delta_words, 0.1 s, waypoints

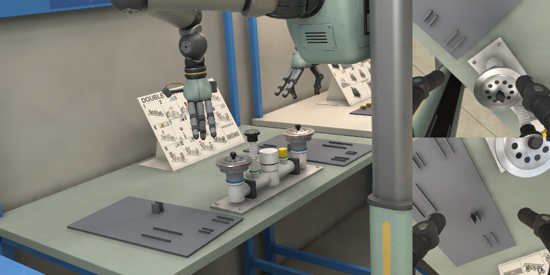R 310 385 1987, 0 100 0, -90 0 -43, 74, tips 0 -46 145, 23 100 131, 0 45 147, -23 101 131. L -49 385 1575, 0 100 0, -12 0 99, 73, tips 0 45 145, 23 -102 129, 0 -45 147, -23 -103 129. Base. Camera 641, -2 25 97, 100 9 0

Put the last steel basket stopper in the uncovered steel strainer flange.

R right 2 up 2 away 8 tipaway 0 open 5t500496500i500503497m500502500r500501499 L left 7 up 1 near 4 tipaway 0 open 7t500504500i500500501m500497500r500500500 B500500500
